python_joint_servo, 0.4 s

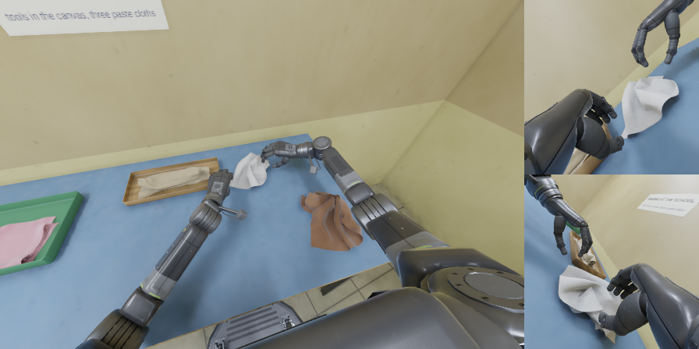R joints 43 29 -23 55 106 -65 -88, 604 -209 79, 32 48 -82, 28 77 57, 40, tips 15 20 124, 21 75 125, 4 75 125, -12 75 122, -28 77 109. L joints 23 10 -44 92 -22 -34 42, 556 -24 54, 60 -19 -78, -71 32 -63, 32, tips 15 -23 124, 21 -71 126, 4 -70 125, -12 -71 121, -28 -73 110. Torso joints 321. Base. Camera 80 -24 612, 65 -19 -74, -27 -96 1
right.servo_j([0.743, 0.511, -0.404, 0.961, 1.858, -1.129, -1.530])
right.gripper.move(0.040)
right.move_thumb(0.015, 0.020, 0.124)
right.move_index(0.021, 0.075, 0.125)
right.move_middle(0.004, 0.075, 0.125)
right.move_ring(-0.012, 0.075, 0.122)
right.move_little(-0.028, 0.077, 0.109)
left.servo_j([0.404, 0.182, -0.775, 1.604, -0.383, -0.594, 0.735])
left.gripper.move(0.032)
left.move_thumb(0.015, -0.023, 0.124)
left.move_index(0.021, -0.071, 0.126)
left.move_middle(0.004, -0.070, 0.125)
left.move_ring(-0.012, -0.071, 0.121)
left.move_little(-0.028, -0.073, 0.110)
torso.move(0.321)
base.move(0.000, 0.000, 0.000)

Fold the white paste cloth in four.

right.servo_j([0.785, 0.438, -0.402, 0.795, 1.871, -1.194, -1.694])
right.move_middle(0.004, 0.074, 0.125)
right.move_ring(-0.012, 0.074, 0.122)
left.servo_j([0.383, 0.150, -0.751, 1.526, -0.458, -0.505, 0.760])
left.move_thumb(0.015, -0.024, 0.124)
left.move_little(-0.027, -0.073, 0.110)
